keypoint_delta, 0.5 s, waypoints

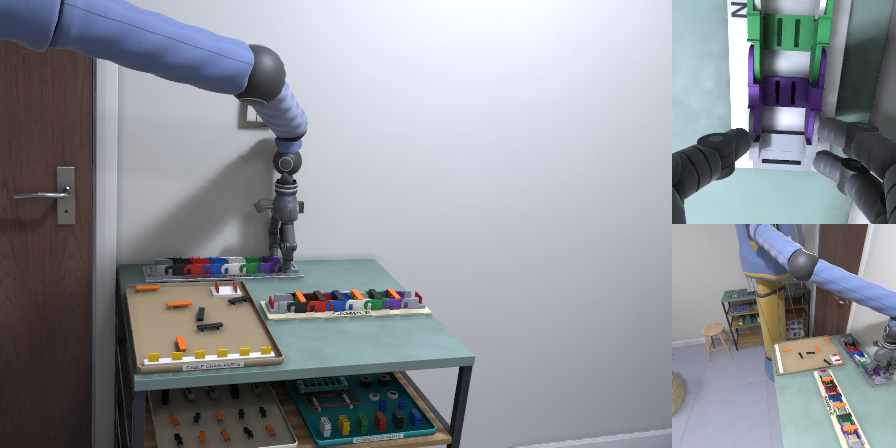R -79 672 1888, 3 100 1, -31 1 95, 52, tips 0 -39 176, 15 36 178, -15 36 178. Base. Camera 717, 3 29 96, 100 -10 0

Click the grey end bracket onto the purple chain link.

R500503500503500495499500505t500497500i500503500m500503500 B500500500
